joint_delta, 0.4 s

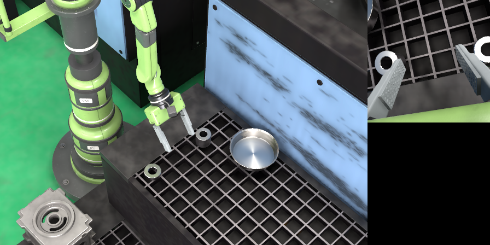R joints 1 73 107 10 -40 10, 489 -6 69, 57 -1 -82, -1 -100 0, 82. Camera 1279 -724 1575, -44 41 -80, 67 74 1

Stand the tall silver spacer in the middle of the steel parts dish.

R470496508502496501500
